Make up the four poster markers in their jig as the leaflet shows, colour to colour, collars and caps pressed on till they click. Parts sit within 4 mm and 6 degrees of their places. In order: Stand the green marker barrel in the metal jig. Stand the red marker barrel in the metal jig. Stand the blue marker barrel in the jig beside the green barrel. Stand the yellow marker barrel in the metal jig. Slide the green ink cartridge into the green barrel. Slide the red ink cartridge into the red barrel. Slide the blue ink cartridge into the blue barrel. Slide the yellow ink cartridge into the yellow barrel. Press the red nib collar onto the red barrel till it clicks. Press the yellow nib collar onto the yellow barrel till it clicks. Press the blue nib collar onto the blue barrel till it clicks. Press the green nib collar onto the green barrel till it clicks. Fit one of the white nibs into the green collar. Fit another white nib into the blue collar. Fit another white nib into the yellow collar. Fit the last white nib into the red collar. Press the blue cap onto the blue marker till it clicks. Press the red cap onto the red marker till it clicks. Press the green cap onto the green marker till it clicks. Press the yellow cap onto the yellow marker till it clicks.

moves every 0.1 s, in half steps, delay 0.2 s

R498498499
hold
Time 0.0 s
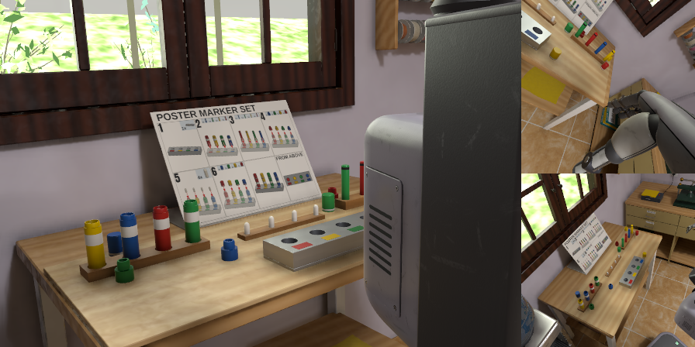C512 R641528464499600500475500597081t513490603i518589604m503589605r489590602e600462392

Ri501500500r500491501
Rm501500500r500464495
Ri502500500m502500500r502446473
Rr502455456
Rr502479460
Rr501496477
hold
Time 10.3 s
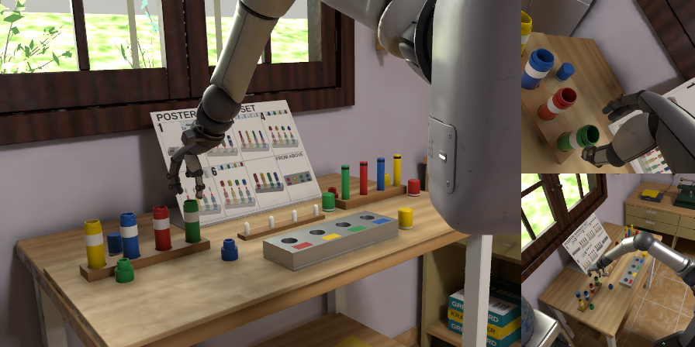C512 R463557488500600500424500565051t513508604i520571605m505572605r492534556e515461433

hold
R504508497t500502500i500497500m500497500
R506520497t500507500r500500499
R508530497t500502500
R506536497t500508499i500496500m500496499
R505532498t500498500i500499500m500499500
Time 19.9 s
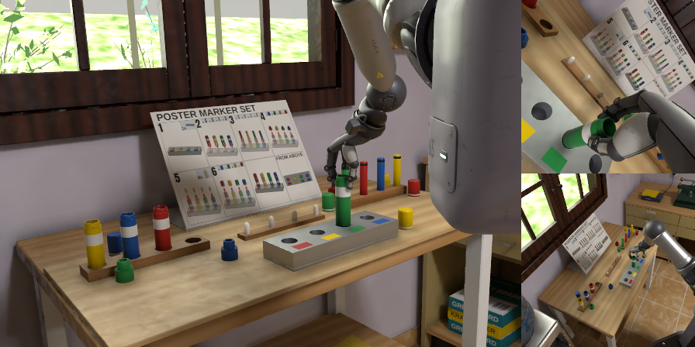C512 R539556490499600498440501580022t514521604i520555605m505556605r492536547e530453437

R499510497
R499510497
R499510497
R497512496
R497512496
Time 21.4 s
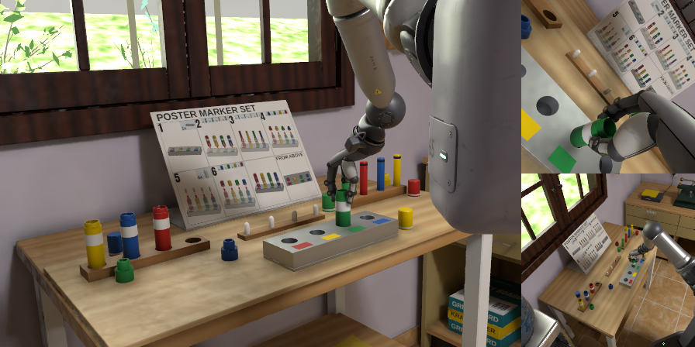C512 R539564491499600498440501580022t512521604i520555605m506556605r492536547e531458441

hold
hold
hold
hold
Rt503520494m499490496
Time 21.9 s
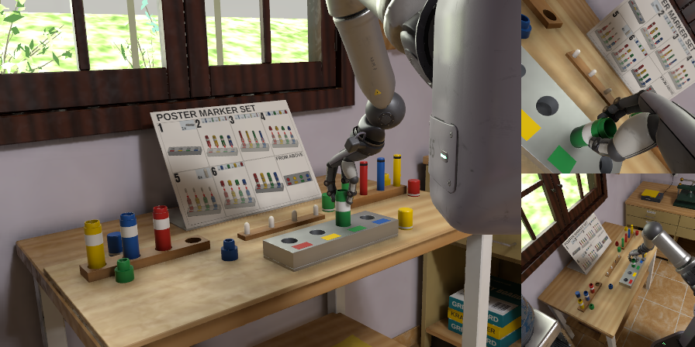C512 R539564491499600498440501580022t512521604i520555605m506556605r492536547e531458441

Rt502510498i499495499m500495498
Rt499500500i500499500m501500500
Rt500499500i500501500m500502500
Rt499498500i500503500m500503500
Rt500497500i500504500m500504500
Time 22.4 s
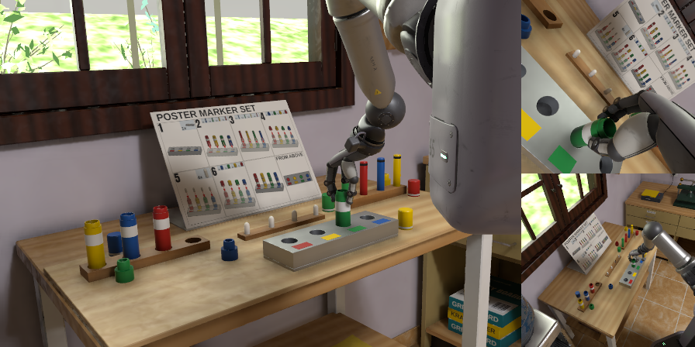C512 R539564491499600498440501580023t512520605i520555605m506557605r492536547e531458441

Rt500493500i500509500m500508500r500499502
Rt501490500i500512500m500510500r500499504
Rt501492500r500499504
Rr500499505
Rt500499500r500499504
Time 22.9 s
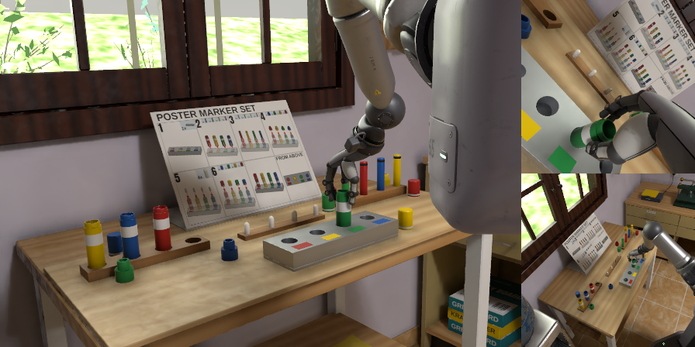C512 R539564491499600498440501580039t512513605i521564605m506565605r492535549e531458441

hold
Rr500500502
hold
hold
R501484498t500499500i499501500m499501500
R502470496
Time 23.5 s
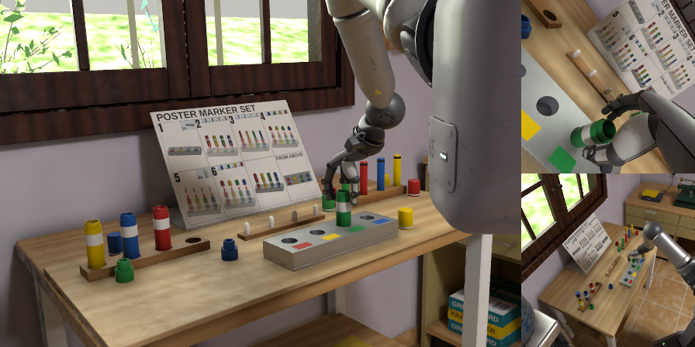C512 R539564491499600498440501580048t512509605i520570605m506569605r492534555e531458441

R502448496
R496436495m500501500
R472436492500498500500
R444446491500496500500
R418466489500494500500
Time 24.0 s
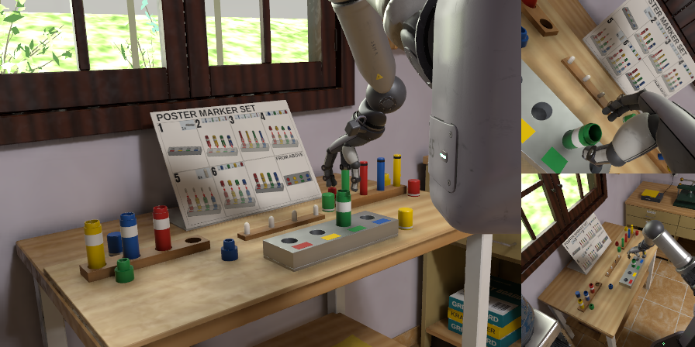C512 R538555490499600498440501580049t512508605i520570605m505570605r492534555e530454437

R403482487500492500500
R396494486502492501500
R394498487502492501500
R393498485502492501500
R391496484500492500500
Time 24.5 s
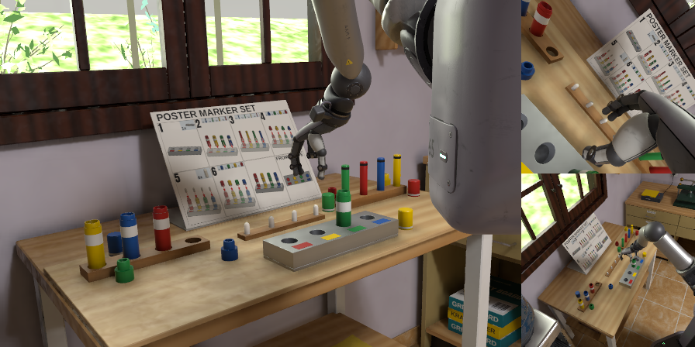C512 R520550488499600499437500577050t512508605i520570605m505571605r492534555e523448429

R391494484500492500500
R391494484500492500500
R392494482502492501500
R393496480502492501500
R393498480502492501500
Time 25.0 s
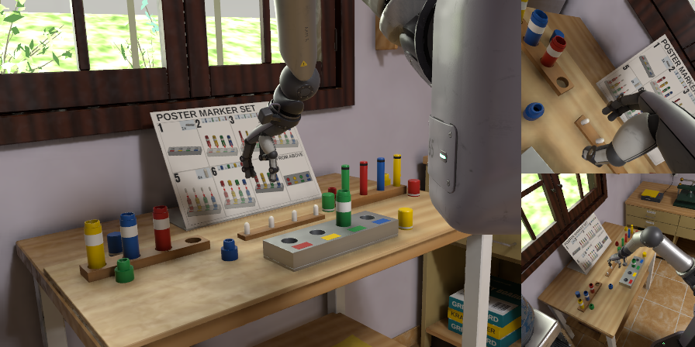C512 R496549485499600499432501573050t512508605i520570605m505571605r492534555e516448423

R393500485502490501500
R394502487500492500500
R392502486500492500500
R394500487502492501500
R396498488502492501500
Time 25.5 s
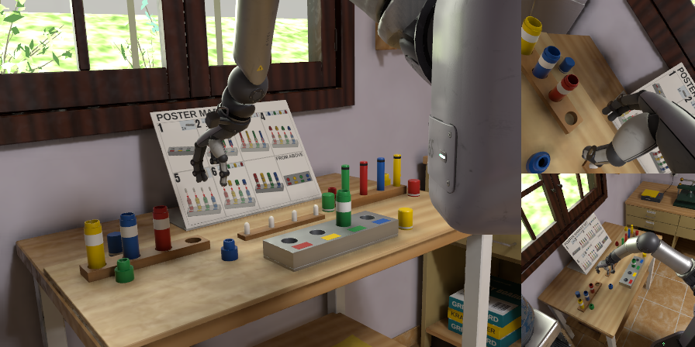C512 R475550482499600499428500569050t512508605i520570605m505571605r492534555e510451420

R406504489
R421512490500496500500
R446522492
R467528494
R486528497
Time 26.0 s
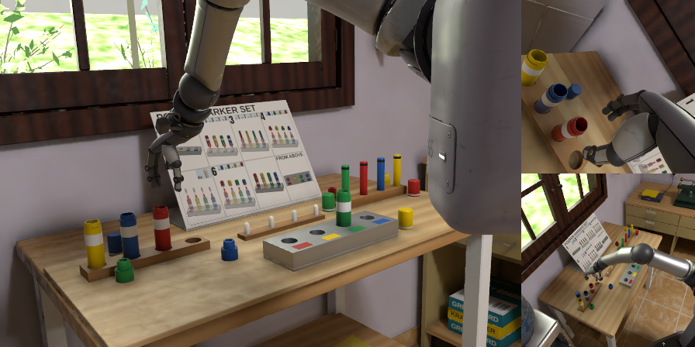C512 R453551479500600500424500565050t512508605i520570605m505571605r492534555e501460416

R496522498
R500512496
hold
R502500496
hold
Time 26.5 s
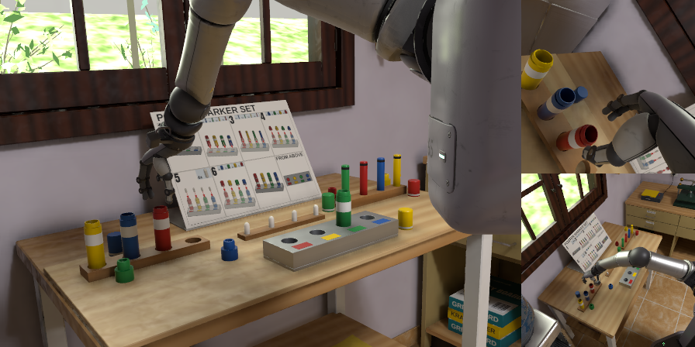C512 R450556479500600500424500565050t512508605i520570605m505571605r492534555e498465417

hold
hold
hold
R503498499
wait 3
R505508496t500503500i500497500m500497500
R505520494t500505500
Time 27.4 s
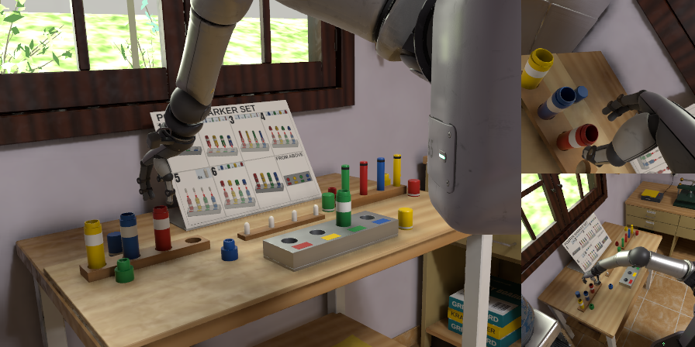C512 R450557479500600500424500565050t512508605i520570605m505571605r492534555e499465417

R507534495t500502500e509514523
R508540497t500506500i500497500m500497500e508520527
R505536498502500501500t500499500i501500500m500499500e506520523
R501526498t500499500
R499514497i500501500m500501500
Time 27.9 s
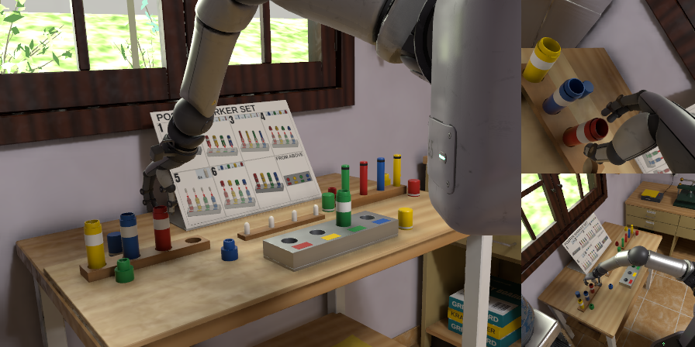C512 R451563478500600500424500565041t512513605i519567605m505567605r492534555e500467420

hold
hold
hold
Rt500504500i500496500m500496500
Rt500505500i500495500m500495500
Rt500505500i500495500m500495500
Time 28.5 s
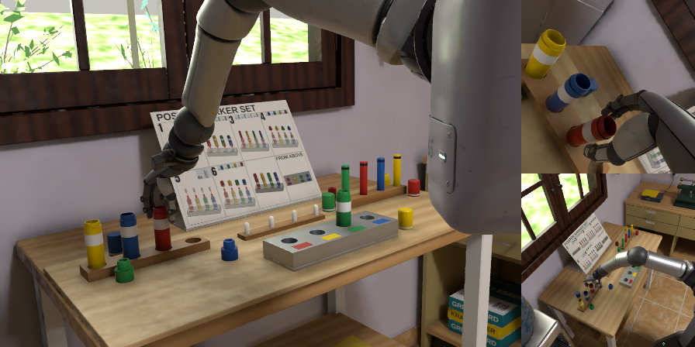C512 R451566478499600500424499565044t512511605i520568605m505568605r492534555e500469422

Rt500505500i500495500m500495500
Rt500504500i500495500m500495500
Rt500504500i500495500m500495500
Rt500505500i500495500m500495500
Rt500505500i500495500m500495500
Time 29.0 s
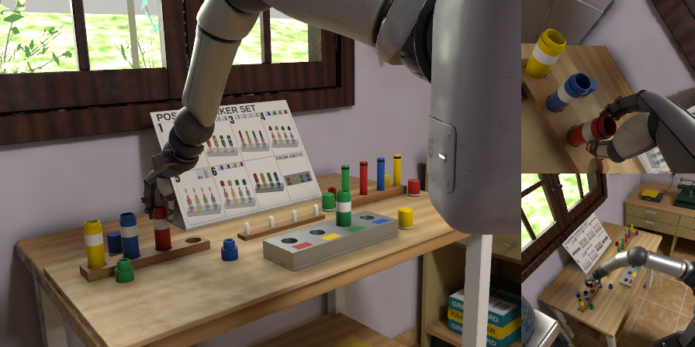C512 R451566478499600500424499565030t513517605i520560605m505560605r492534555e500469422

Rt500500499i500499500m500497500
Rt501508498i500497499m500497499
Rt501516496i499494498m500494497r500500498
Rt502522494i499491497m500492496
Rm500491496r500500497
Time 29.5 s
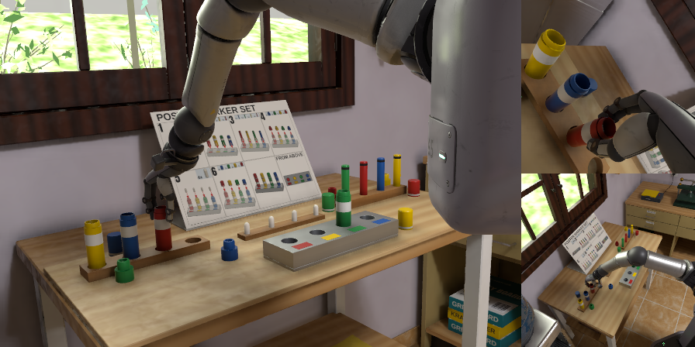C512 R451566478499600500424499565025t513519605i520557606m505556606r492534555e500469422

Ri499490497m500490496
Rr500500498
R501492498r500500498
R501484498
R501472498r500500498
